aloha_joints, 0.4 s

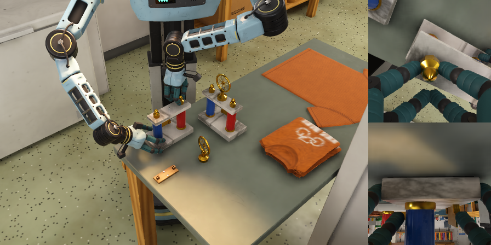R joints 51 38 -99 66 -46 62 -33, 351 -125 31, -41 67 -62, -85 -53 0, 91, tips 19 -52 130, 19 55 130, -19 38 132, -19 -38 132. L joints 83 8 -113 112 -106 71 77, 285 -31 155, 0 0 -100, 86 -51 0, 15, tips 18 15 130, 19 -15 130, -19 -5 131, -19 5 131. Torso joints 859. Base. Camera 1320 -154 985, -73 11 -67, 15 99 0
[1.448, 0.142, -1.966, 1.947, -1.848, 1.241, 1.343, 0.13, 0.018, 0.015, 0.130, 0.019, -0.015, 0.130, -0.019, -0.005, 0.131, -0.019, 0.005, 0.131, 0.892, 0.668, -1.734, 1.146, -0.808, 1.082, -0.578, 0.82, 0.019, -0.052, 0.130, 0.019, 0.055, 0.130, -0.019, 0.038, 0.132, -0.019, -0.038, 0.132, 0.859, 0.000, 0.000, 0.000]

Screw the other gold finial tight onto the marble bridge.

[1.480, 0.140, -1.993, 1.975, -1.837, 1.216, 0.997, 0.01, 0.018, -0.002, 0.122, 0.019, 0.013, 0.114, -0.019, 0.025, 0.110, -0.019, -0.024, 0.111, 0.892, 0.668, -1.734, 1.146, -0.807, 1.081, -0.578, 0.68, 0.019, -0.047, 0.131, 0.019, 0.043, 0.132, -0.019, 0.044, 0.132, -0.019, -0.044, 0.132, 0.859, 0.000, 0.000, 0.000]
